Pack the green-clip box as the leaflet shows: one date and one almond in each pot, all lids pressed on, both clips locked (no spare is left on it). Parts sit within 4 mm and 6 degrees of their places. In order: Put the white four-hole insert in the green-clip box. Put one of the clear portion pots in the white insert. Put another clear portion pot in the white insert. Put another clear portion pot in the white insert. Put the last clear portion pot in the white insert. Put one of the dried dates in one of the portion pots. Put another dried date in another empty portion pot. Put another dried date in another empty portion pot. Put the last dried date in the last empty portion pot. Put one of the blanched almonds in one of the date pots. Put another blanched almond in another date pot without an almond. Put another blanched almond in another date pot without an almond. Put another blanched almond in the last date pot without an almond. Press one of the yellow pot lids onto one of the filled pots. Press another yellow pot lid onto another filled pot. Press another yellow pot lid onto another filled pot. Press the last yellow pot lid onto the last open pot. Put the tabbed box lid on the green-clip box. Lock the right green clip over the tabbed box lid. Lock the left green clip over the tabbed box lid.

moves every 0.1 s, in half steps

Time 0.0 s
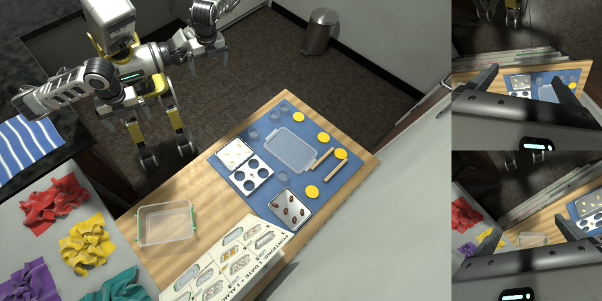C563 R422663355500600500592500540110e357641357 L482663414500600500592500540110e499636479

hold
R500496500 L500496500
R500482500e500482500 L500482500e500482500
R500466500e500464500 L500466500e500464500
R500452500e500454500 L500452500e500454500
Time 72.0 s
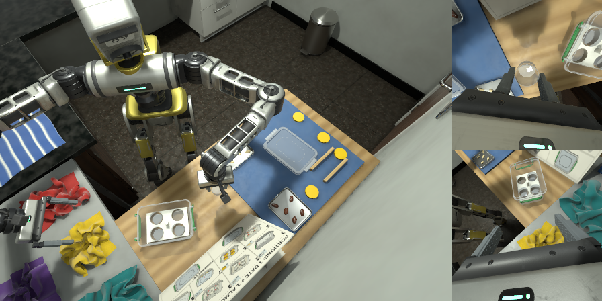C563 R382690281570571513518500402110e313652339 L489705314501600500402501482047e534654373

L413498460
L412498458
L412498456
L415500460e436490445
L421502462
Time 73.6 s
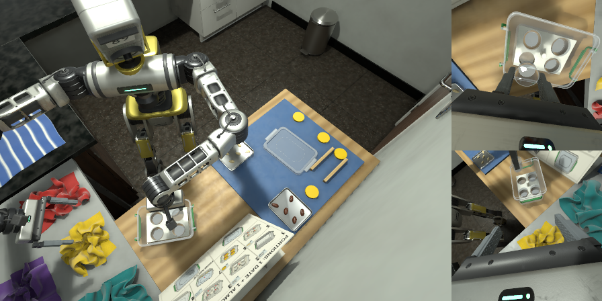C563 R382690281570571513518500402110e313653339 L453711297500600500402500482047e505655347

L500534498
L500546498
L500548498
L500548500
L500548500
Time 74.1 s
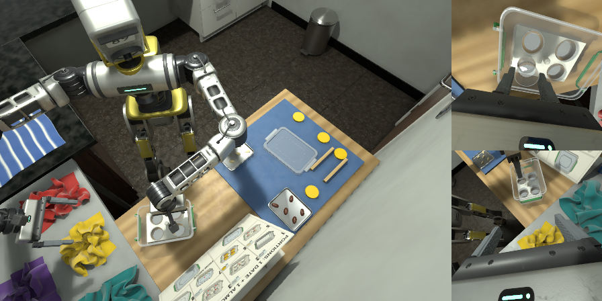C563 R382690281570571513518500402110e313653339 L453722297500600500402500482047e505660346

L500544500
L500540500
L500530500
L500520500
L500510500
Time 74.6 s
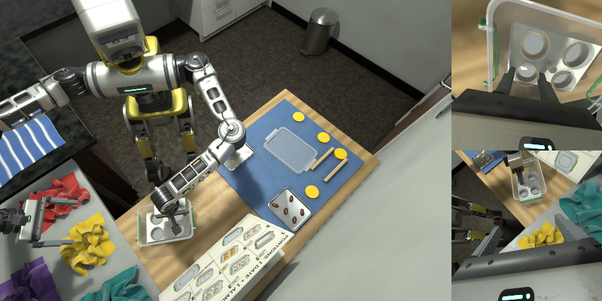C563 R382690281570571513518500402110e313653339 L453731296500600500402500482047e504665346

hold
hold
L500500500500500500509
hold
hold
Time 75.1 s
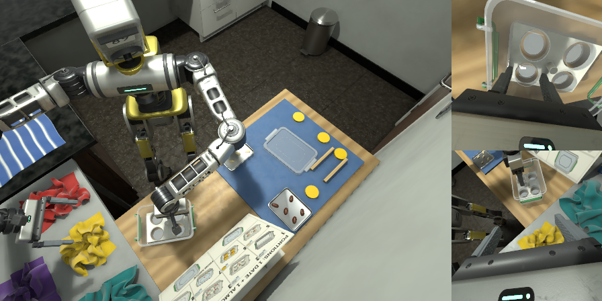C563 R382690281570571513518500402110e313653339 L453731296500600500402500482056e504665346

hold
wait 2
L500484500
L500464500
L502444500
L504432501500500500468
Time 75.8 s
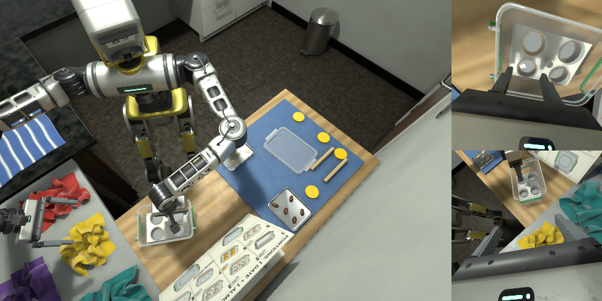C563 R382690281570571513518500402110e313653339 L453723297500600500402500483054e505662346

L515422505
L533424512
L560446523500504500500
L579472531502508500500
L588490534502508500500
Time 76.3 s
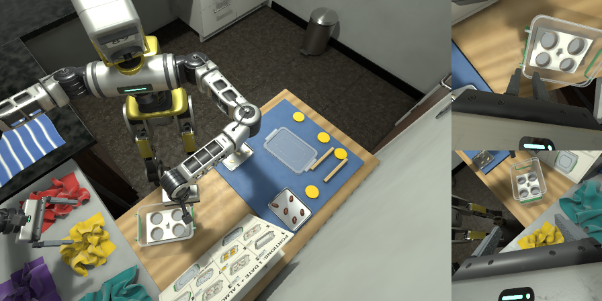C563 R382690281570571513518500402110e313653339 L467709302500600500401500486024e515655353

L590498533500508500500
L592500533500508500500e562498559
L592502533502508500500
L592502533502508500500
L592502533500508500500
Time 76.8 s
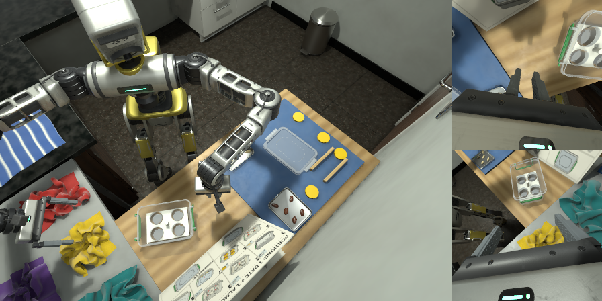C563 R382690281570570513518500402110e313653339 L492709311500600500400500493024e531655368

L594500531500508500500
L593502529500508500500
L594506520502510500500
L596508514502512500500
L597512506500514500500e515500534
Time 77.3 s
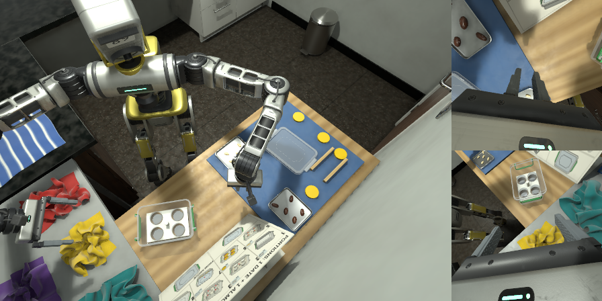C563 R382690281570571513518500402110e313653339 L517710316500600500400500503024e540657383

L596514502500516498500
L598514499500516498500
L598514499500516500500
L598512499500514500500
L595514498500516498500
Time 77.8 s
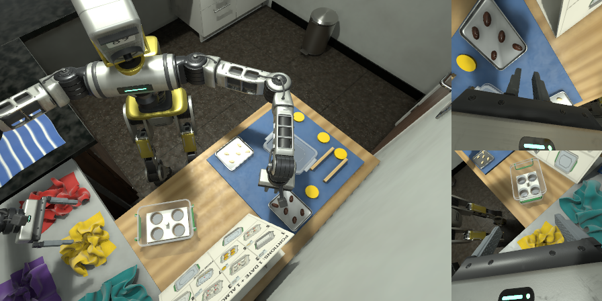C563 R382690281570571513518500402110e313653339 L543714316500600500401500517024e542658388

L587516497500518498500
L578518495500518500500
L566526493
L551536490500504498500
L533540490
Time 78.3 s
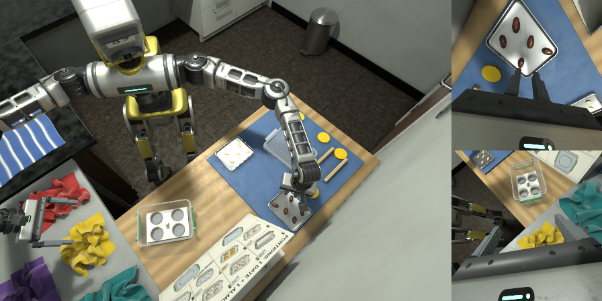C563 R382690281570571513518500402110e313653339 L561721315500600501404500527024e540661384

L518538490
L511532492
L507524495
L504512497
hold
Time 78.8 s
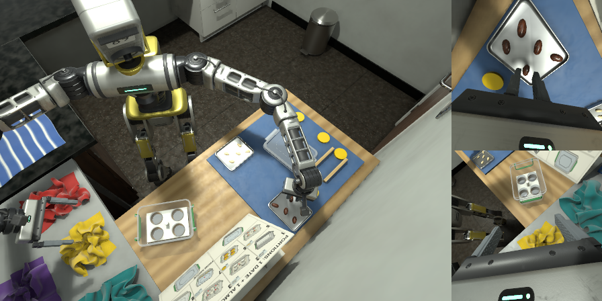C563 R382690281570571513518500402110e313653339 L563727313500600500404500527024e539664381

hold
L500510500
L500520500
L500526500
L500524498
L500520500
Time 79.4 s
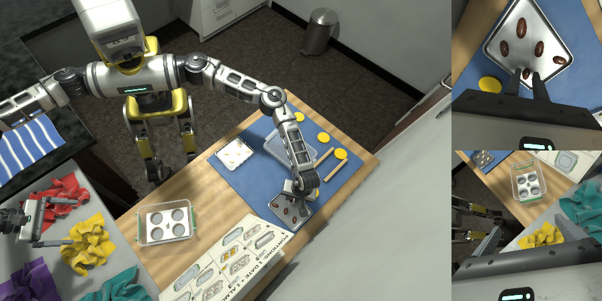C563 R382690281570571513518500402110e313653339 L563732313500600500404500527024e538666380

L500514500
L500506500
hold
L500500500
hold
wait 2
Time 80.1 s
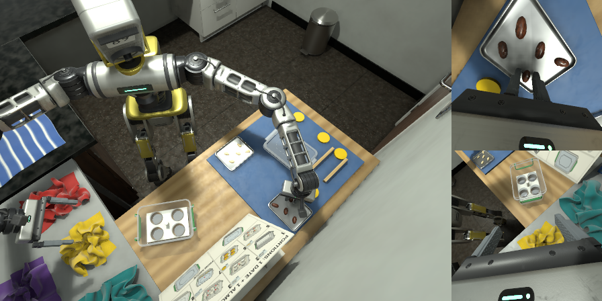C563 R382690281570571513518500402110e313653339 L563734313500600500404500527024e538666380

L500500500500500500497
hold
L500500500500500500497
hold
L500500500500500500497
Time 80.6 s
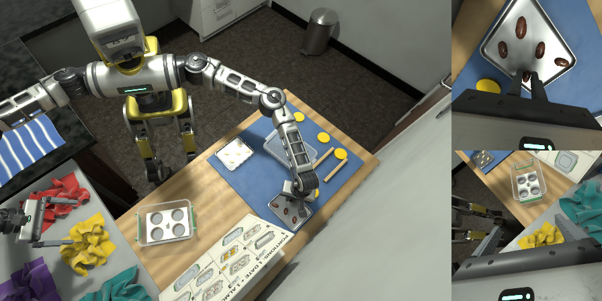C563 R382690281570571513518500402110e313653339 L563734313500600500404500527018e538666380

hold
L500500500498500500497
hold
L500500500500500500500
hold
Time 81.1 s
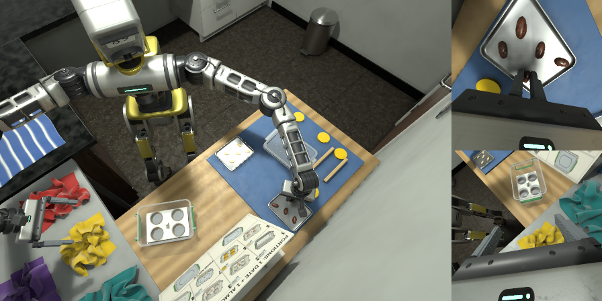C563 R382690281570571513518500402110e313653339 L563734313500600500404500527015e538666380

hold
L498484502
L497464505
L491444504
L481434506e509470517
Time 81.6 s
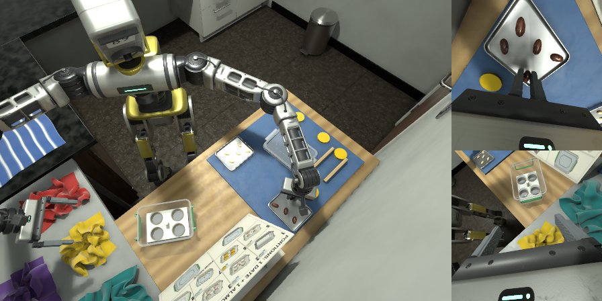C563 R382690281570571513518500402110e313653339 L562727314500600500404501527015e540664382

L452438505500492500500
L425450504500486500500
R500502500500502500500 L407466502500484502500
L400476501502484502500
L398480502502482502500
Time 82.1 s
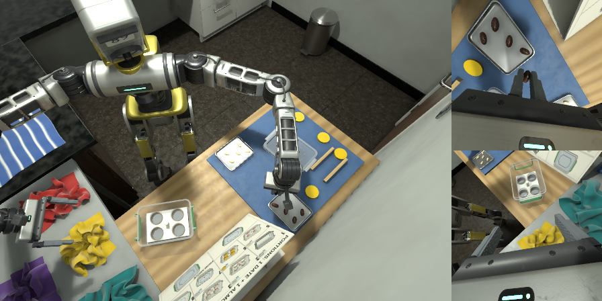C563 R382690281570571512518500402110e313652340 L543715315500600500401500516015e542659387

L400482501500482500500
Re500500502 L401482503500484500500e496486489
L400482501500484502500
L399482495500484502500
L398486489500486502500
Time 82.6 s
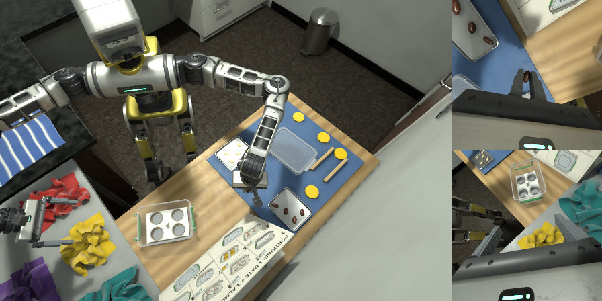C563 R382690281570571512518500402110e313652340 L516710315500600500400500501015e540656383

L400490477500490500500
L402494466500492500500
L404498458500494502500
L408500455500494502500
L410500454500496500500
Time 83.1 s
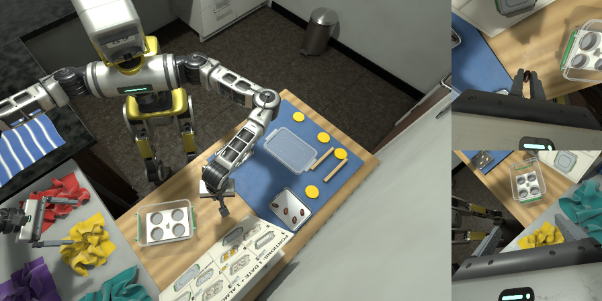C563 R382690281570571512518500402110e313652340 L490709306500600500400500493015e529655366

L410498456500496500500e439490437
L410498454500494500500
L410498454498494500500
L408500455498496500500
L408498455500496500500
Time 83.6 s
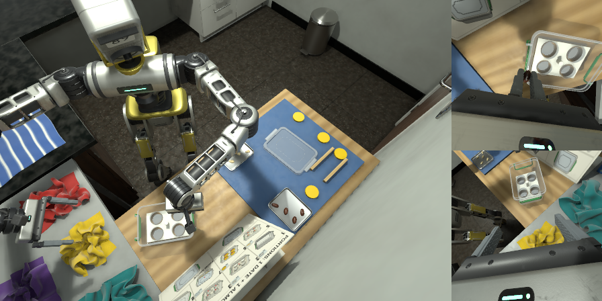C563 R382690281570571512518500402110e313652340 L466708294500600500401500489015e511654350

L408498455500494500500
L410500454498494500500
L410502454498494500500
L414508456498494500500
L428530463
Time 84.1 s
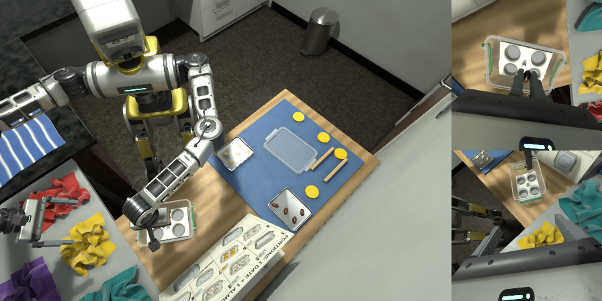C563 R382690281570571512518500402110e313652340 L442709282500600501401500483015e484655340

L450552473
L475564485
L493562493
L500554498
L500544500
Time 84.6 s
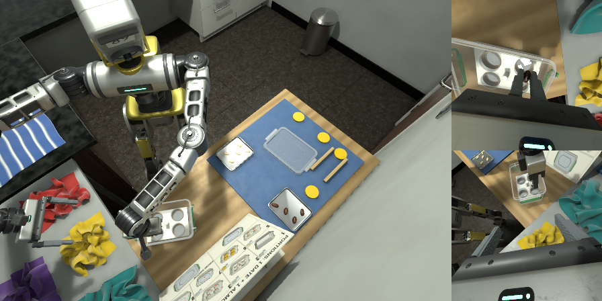C563 R382690281570571512518500402110e313652340 L435723278500600500401500483015e473663339

L500534500
L502524500
L502512500
hold
hold
L500500500500498500512
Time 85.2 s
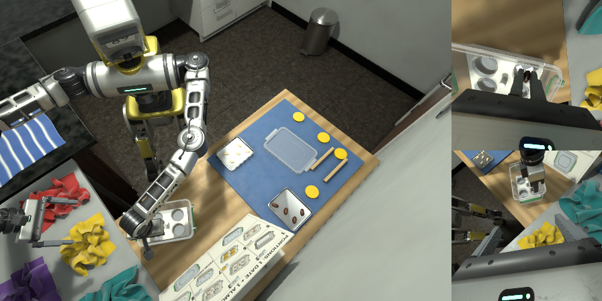C563 R382690281570571512518500402110e313652340 L435729278500600500401500483015e473666339

hold
hold
hold
hold
hold
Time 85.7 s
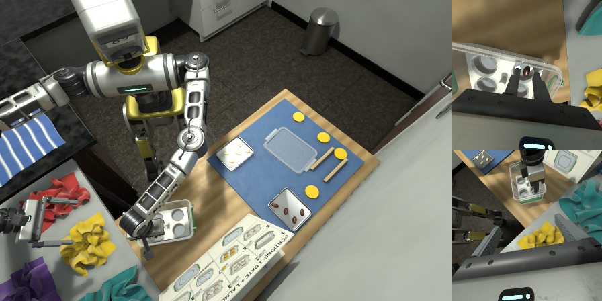C563 R382690281570571512518500402110e313652340 L435729278500600500402500482027e473666339

hold
hold
L498482500
L498464500
L502442502
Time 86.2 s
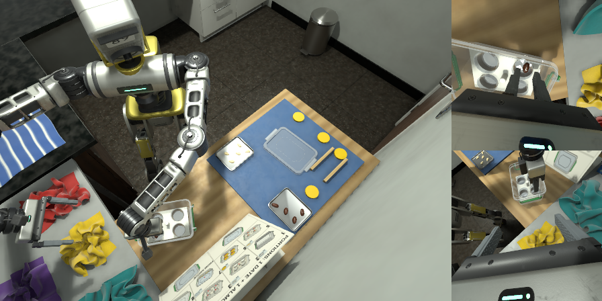C563 R382690281570571512518500402110e313652340 L434724278500600500402500482027e473664339

L509432504
L529428513500502500500
L550436525
L574460536502504500500
L586484542502506500500
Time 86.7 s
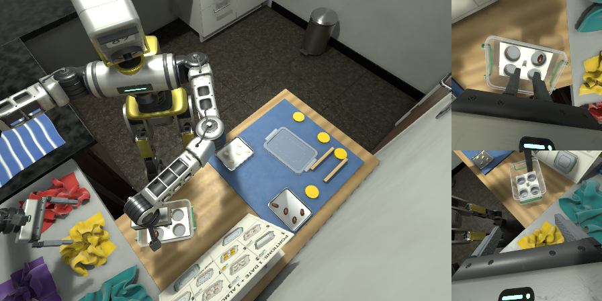C563 R382690281570570512518500402110e313652340 L447709284501600500401501484027e488655341

L588498546502506500500
L588500546500506502500
L590500546500506502500
L592500545502506500500
L590500544
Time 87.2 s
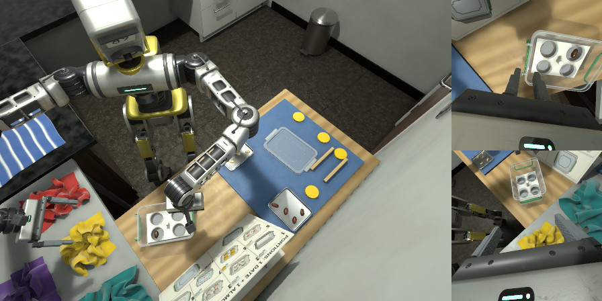C563 R382690281570570512518500402110e313652340 L471709296500600500401500490027e514655352

L590500544502504500500
L592500545500506500500e567496560
L592502545500506500500
L590502544500506500500
L590502544502506500500
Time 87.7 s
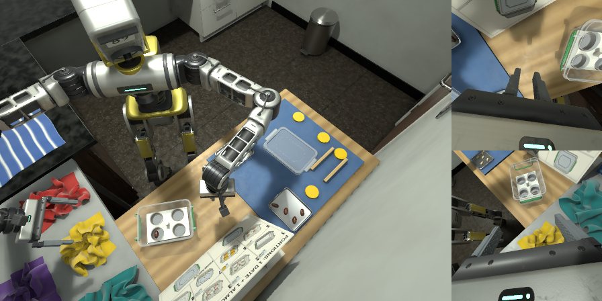C563 R382690281570570512518500402110e313652340 L495709308500600499400500495027e531655368

L591502539502506500500
L594504533500506500500
L597506516500508500500
L598508501498512500500
L598512489498514498500
